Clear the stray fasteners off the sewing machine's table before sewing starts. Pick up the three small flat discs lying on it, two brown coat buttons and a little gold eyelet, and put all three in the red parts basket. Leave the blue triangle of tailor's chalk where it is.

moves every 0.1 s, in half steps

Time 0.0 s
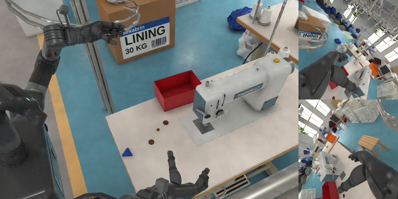C548 R520656330523523594587539469096t515488623i521606624m504606625r487607622l472604602e488692239 L463620443595527482484491402096t515512623i521394624m504394625r487393622l472396602e373662462

R500498498 L500498498
Lm500502500
Li498500500m500519499r500511501l500502501
L498498500i496500500m500544485r500542494l502524507
R498498500 Li495500500m501556462r502564467l506554496
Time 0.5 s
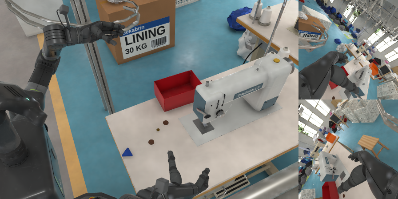C548 R520656330523523594587539469096t515488623i521606624m504606625r487607622l472604602e488692239 L463620443595527482484490402092t515512623i519394624m504415623r487409622l472402605e373662462

Lm502542456r503552448l507562468
Li498500500m502518468r502525456l504538454
Ll502512462
Lm501501494r500500495l500500484
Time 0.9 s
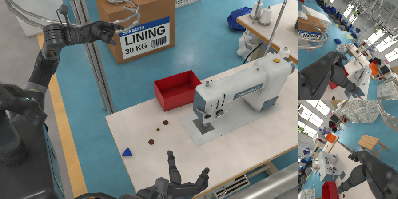C548 R520656330523524594587539469096t515488623i521606624m504606625r487607622l472604602e488692239 L463620443595527482484490402071t515512623i516395624m506456579r490461571l478461565e373662461

Li500501500m500500495r500499495l501500494
L500500496504504500500t500494501i499506501
L498506496508510503500t500489501i499511501
L498514496513518507500t500488501i500515498
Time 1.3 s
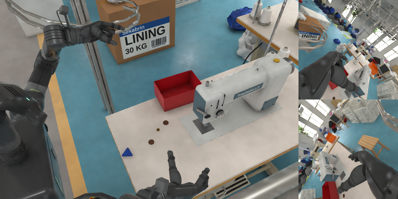C548 R520656330523523594587539469096t515488623i521606624m504606625r487607622l472604602e488692239 L463620443594528480482493402063t515507624i515401625m506456574r490460567l479461559e371663461

L498518496517524507500t500489499i500514493
L500520494519526508500t500489494i500513486
L498520494518528505500t500487486i501511485
R500500498 L501520492518528503500t500489484i501510490e437494485
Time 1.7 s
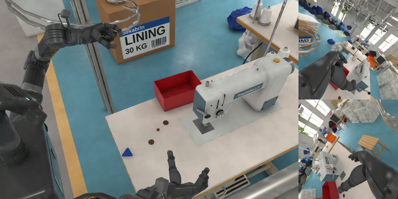C548 R520656330523523594587539469096t515488623i521606624m504606625r487607622l472604602e488692239 L463625442588536469466503406037t516491619i515421612m506456574r490460567l479461559e359662459

L501524490520532502500t501491488i501503496e483532491
L503532488520534502500t500496494i500503499e524578498
L505546488522536502500t500497498
L507562483524534500500i500501499
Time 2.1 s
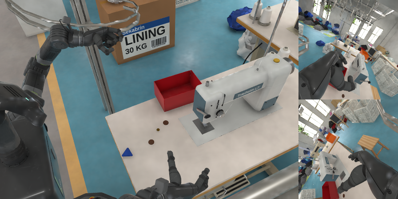C548 R520656330523523594587539469096t515488623i521606624m504606625r487607622l472604602e488692239 L463632439579542455445515418026t516482607i516426608m506456574r490460567l479461559e359673458

L512578473526532500500t501495499i501504499m500501499r500500498l500500499
L515594465528532500500t500499500i500501500m500501500r500500499l500500501
L515600461528532500500t500497499i500504499m500500499r500500499l500500499
L517604461528532502500t500501500i500498500m500500501r500500501l500500501
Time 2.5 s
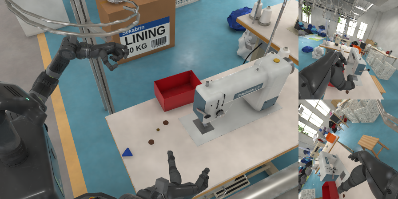C548 R520656330523524594587539469096t515488623i521606624m504606625r487607622l472604602e488692239 L465650433568551447429528435022t516479606i517428607m506457574r490460565l479461559e363691453

L519606459530532502500
L522608458530532502500
L524606456532528505500
L528604454534524507500
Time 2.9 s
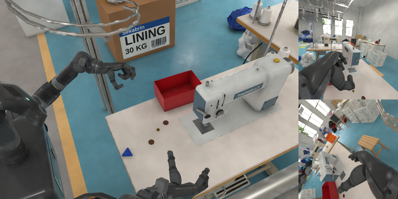C548 R520656330523524594587539469096t515488623i521606624m504606625r487607622l472604602e488692239 L469671425556563446417537458023t516480606i517426607m506457574r490460566l478461560e362701447

L530598454535520511500
L530594454537518513500
L532586456537518515500e538506505
L534580457537518517500
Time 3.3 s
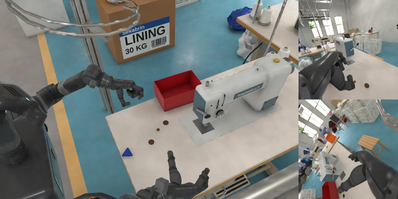C548 R520656330523524594587539469096t515488623i521606624m504606625r487607622l472604602e488692239 L474691416543579457410538479023t516480606i517426607m506457574r490460566l478461560e366703447

L533570459535516519500
L533564461535514519500
L533562461532514521500
L533560461532514523500
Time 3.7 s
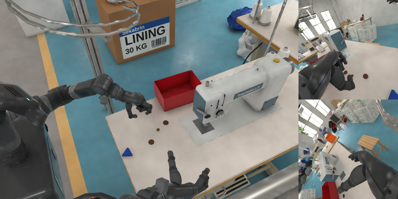C548 R520656330523524594587539469096t515488623i521606624m504606625r487607622l472604602e488692239 L480706409528592472404528497023t516480606i517426607m506457574r490460566l478461560e379704447

L533558461532516525500
L533556461532516525500
L529550466528514522500
L525544470522512520500
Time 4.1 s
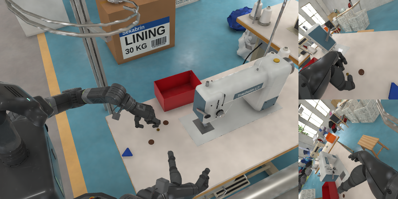C548 R520657330523524594587539469096t515488623i521606624m504606625r487607622l472604602e488692239 L486718403510599491401511512023t516480606i517426607m506457574r490460566l478461560e395706444

L518534477517510515500
L514526481513506513500
L507512489507504507500
hold
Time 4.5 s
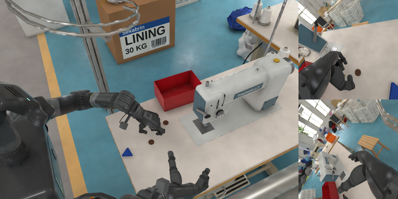C548 R520657329523523594587539469096t515488623i521606624m504606625r487607622l472604602e488692239 L489723399500600500401500517023t516480606i517426607m506457574r490460566l478461560e404706441

L498498500
hold
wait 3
L496498502
hold
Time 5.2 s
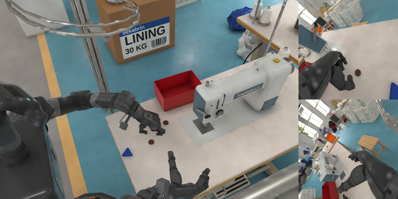C548 R520657329523523594587539469096t515488623i521606624m504606625r487607622l472604602e488692239 L489723399500600500402501518023t516480606i517426607m506457574r490460566l478461560e404706441

hold
hold
L489522493
L481548486500500498500
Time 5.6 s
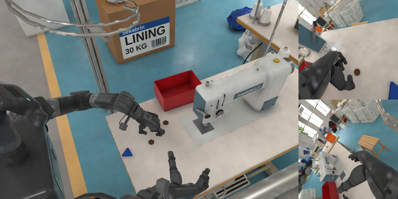C548 R520657329523523594587539469096t515488623i521606624m504606625r487607622l472604602e488692239 L488726399500600500402500517023t516480606i517426607m506457574r490460566l478461560e403707441

L483560489
L492552495
L498540502
L498530500
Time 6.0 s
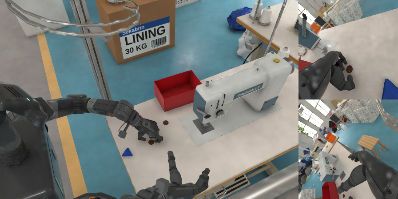C548 R520657329523523594587539469096t515488623i521606624m504606625r487607622l472604602e488692239 L487736398501600500402501518023t516480606i517426607m506457574r490460566l478461560e397711439

L500516502
L500510500
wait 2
Lt500499500i500501500r500500499
Lt500496500i500504500m500500498r500500498l501499498
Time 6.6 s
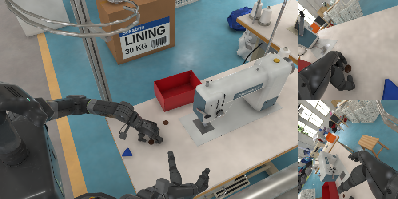C548 R520656329523523594587539469096t515488623i521606624m504606625r487607622l472604602e488692239 L487738398501600500402501517023t516480606i517426607m506457574r490460566l478461560e397712439

Lt500494499i500506499m500500497r500500497
Lt501494499m500500497r500500497l501500497
L498500500i501504499m500500497r500500497l501500497
Lm500500497r500500497
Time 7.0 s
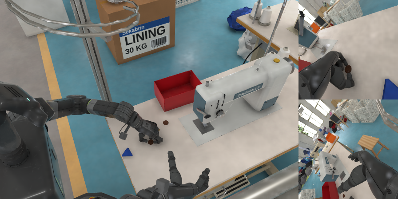C548 R520657329523523594587539469096t515488623i521606624m504606625r487607622l472604602e488692239 L487738398501600500402501518014t517474605i517432606m506457571r490460563l479461557e397712439

L498498500t500498500i500502500m500500497r500500497l500500498
Lt500498500i500502500m500500497r500500497l500500498
Lt500497500i500503500m500500497l500500498
Lt500497500m500500497r500499497l500499498
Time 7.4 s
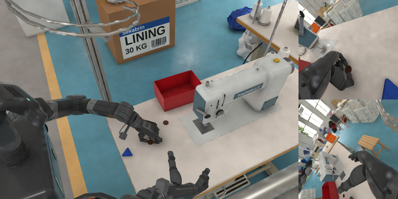C548 R520657329523523594587539469096t515488623i521606624m504606625r487607622l472604602e488692239 L487738398501600500402501518012t517472605i518434606m506456567r490460560l479460554e397712439

Lt501496500i501504500m500500497l500499498
L498496500t501497499
L498490500m500499498r500499499l500499499
L498484500i500503499m500499499r500498499
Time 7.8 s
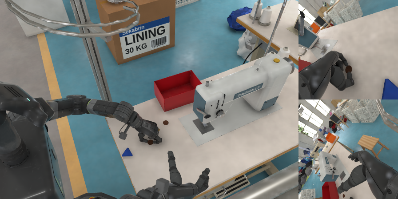C548 R520657329523523594587539469096t515488623i521606624m504606625r487607622l472604602e488692239 L487738398501600500402501518012t517472606i518435607m506456564r490459557l478459552e397712439

L498478502m500499500
L498476502
L498468500
L498462498
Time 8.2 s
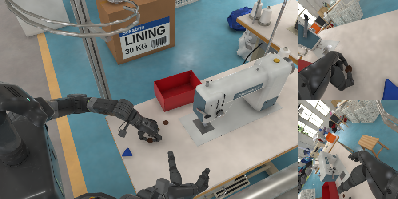C548 R520657329523523594587539469096t515488623i521606624m504606625r487607622l472604602e488692239 L487733398501600500402501517012t518472606i517434607m506455564r490458557l478459552e398710439

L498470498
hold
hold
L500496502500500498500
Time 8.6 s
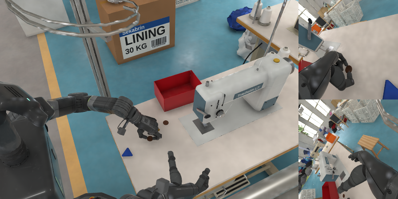C548 R520657329523523594587539469096t515488623i521606624m504606625r487607622l472604602e488692239 L487730398501600500402501517012t518472606i517434607m506455564r490458557l478459552e400709440

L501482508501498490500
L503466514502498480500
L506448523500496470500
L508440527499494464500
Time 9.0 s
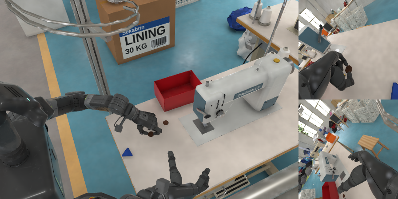C548 R520657329523523594587539469096t515488623i521606624m504606625r487607622l472604602e488692239 L489723401516599500402516516012t518472606i517434607m506455564r490458557l478459552e396709441

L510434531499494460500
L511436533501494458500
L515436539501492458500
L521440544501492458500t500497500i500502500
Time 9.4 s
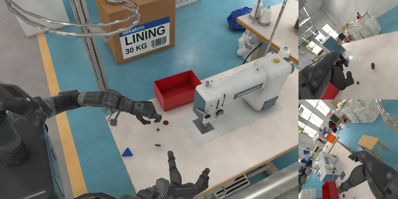C548 R520656330523523594587539469096t515488623i521606624m504606625r487607622l472604602e488692239 L493710408542591502410542511008t518470605i518437606m506455564r490458557l478459552e388708443

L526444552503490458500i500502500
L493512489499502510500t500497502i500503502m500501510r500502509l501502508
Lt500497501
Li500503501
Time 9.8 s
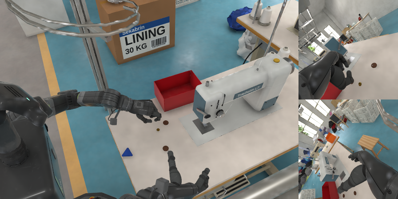C548 R520657329523524594587539469096t515488623i521606624m504606625r487607622l472604602e488692239 L493710408542591502410541511003t518466606i518440608m506457573r490460565l479461559e387708444

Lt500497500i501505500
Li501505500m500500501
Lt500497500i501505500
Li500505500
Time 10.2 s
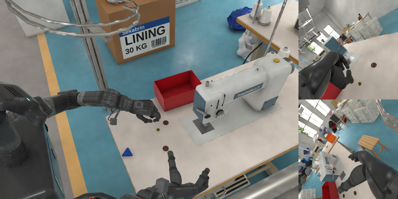C548 R520656330523523594587539469096t515488623i521606624m504606625r487607622l472604602e488692239 L492710408542591502410541511000t518463607i519446608m506457574r490460566l479461559e387708444

Lt499497500
L500498498t499502500i499495500
L507504487502504506500t500508500i499488499
L516512471503508514500t500514500i498483499
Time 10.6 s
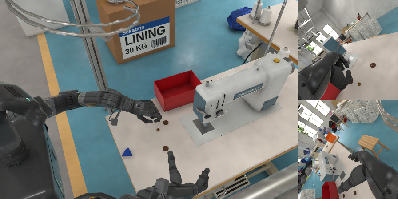C548 R520656330523523594587539469096t515488623i521606624m504606625r487607622l472604602e488692239 L493711406539592502409539513003t517467606i518440608m506457574r490460566l479461559e389708444

L528520456504512522500t499514501i498484500
L534526449506516529500t499510501
L537532445505516533500t499506500
L534532447503516532500
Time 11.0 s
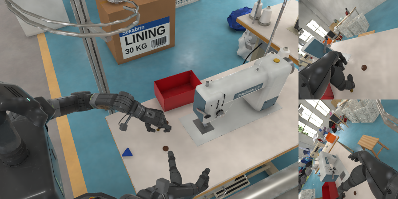C548 R520657330523523594587539469096t515488623i521606624m504606625r487607622l472604602e488692239 L500717396521598502405520523022t516479607i516427608m506457574r490460566l479461559e404707440

L528530454500512530500t500501499
L521526464498508528500
L514520471498506522500
L508514479499504516500
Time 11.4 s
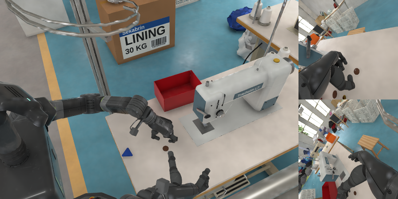C548 R520657329523523594587539469096t515488623i521606624m504606625r487607622l472604602e488692239 L503723389503600501404503529023t517480606i516427608m506457574r490460566l479461559e417706434

L503506488499502508500
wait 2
L498498502
hold
L500512502
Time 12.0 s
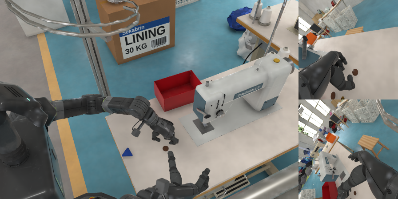C548 R520657329523523594587539469096t515488623i521606624m504606625r487607622l472604602e488692239 L503723388501600500404501529023t517480606i516427608m506457574r490460566l479461559e419705433

L502536504498500498500
L502556504
L500560504
L498550502
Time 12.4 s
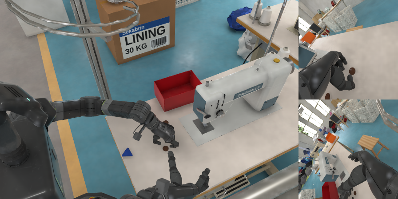C548 R520657329523523594587539469096t515488623i521606624m504606625r487607622l472604602e488692239 L504732389501600499404501529023t517480606i516427608m506457574r490460566l479461559e416709432

L498536502
L498522500
L498514502
L498506500
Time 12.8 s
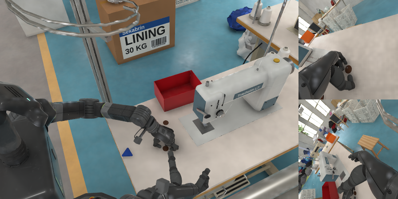C548 R520656329523523594587539469096t515488623i521606624m504606625r487607622l472604602e488692239 L504738389502600499404502529023t517480606i517427607m506457574r490460566l479461559e414711431

hold
hold
Lt500498500i500502500
Lt500495500i500505500
hold
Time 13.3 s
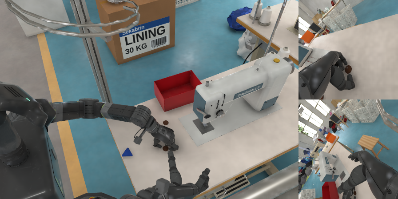C548 R520657329523523594587539469096t515488623i521606624m504606625r487607622l472604602e488692239 L504738389502600499404502529019t516478606i517430607m506457574r490460566l479461559e414711431

L496500502i501504501
Li501504501
Lt501498501i501504501
L498500500t501498500i500505500
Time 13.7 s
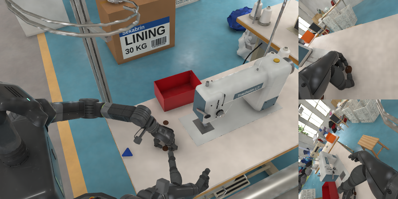C548 R520657329523523594587539469096t515488623i521606624m504606625r487607622l472604602e488692239 L504738389502600499404502529014t517474606i518434608m506457574r490460566l479461559e414711431

Lt501497500i500505500
Lt501496500i500505500
Lt500499500i500501500
L498496500t500497498i500503498m500500497r500500498l500500498
L498490502t500497498i501503498r500500497
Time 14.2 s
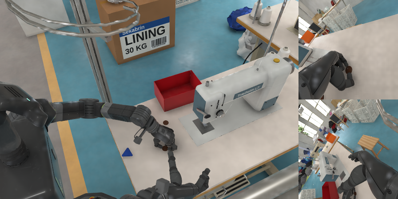C548 R520657329523523594587539469096t515488623i521606624m504606625r487607622l472604602e488692239 L504738389502600500404502529012t517473607i518436608m506457574r490460565l479461559e414711431

L498482500t500496498i501505498m500500497l500500497
L498478500t500497499m500500497r500500497
L496472500m500500497r500500497l501499498
L496462500m500500497l501499498
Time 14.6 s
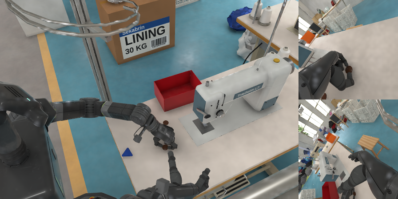C548 R520657329523523594587539469096t515488623i521606624m504606625r487607622l472604602e488692239 L504735389502600500404502529011t517473607i518435608m506456569r490460561l479460556e415710432

L496462500m500500497r500500497l500499498
L498476500
Lm500500497r499499498l500500498
hold
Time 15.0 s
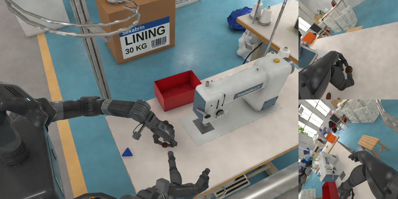C548 R520657329523523594587539469096t515488623i521606624m504606625r487607622l472604602e488692239 L504730389502600500404502529011t517473607i518435608m506456566r490459559l479459554e416708432

L498498502
L498496502500500498500m500499499r500499499l500499499
L497484510499498490500
L497468518498496480500
